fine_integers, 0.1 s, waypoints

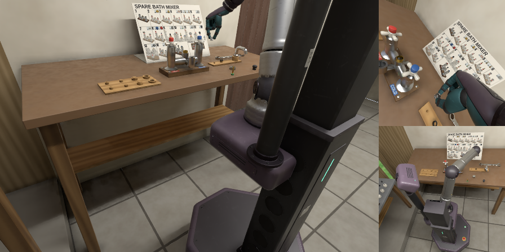R 570 -170 987, 1 0 -100, 89 46 1, 2, tips 15 34 125, 16 59 126, 6 44 67, -10 41 60, -21 40 55. Base. Camera -276 549 1151, 69 -50 -53, -56 -83 5
56994,-17025,98748,16318,26735,37,179,1495,3448,12454,1595,5858,12622,641,4396,6746,-962,4112,6005,-2126,4017,5451,0,0,0

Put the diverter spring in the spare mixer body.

56015,-10101,102995,14606,27776,56,22,1577,4021,12314,1675,5296,12469,634,4384,6775,-971,4130,5978,-2094,3967,5471,-30,33,0
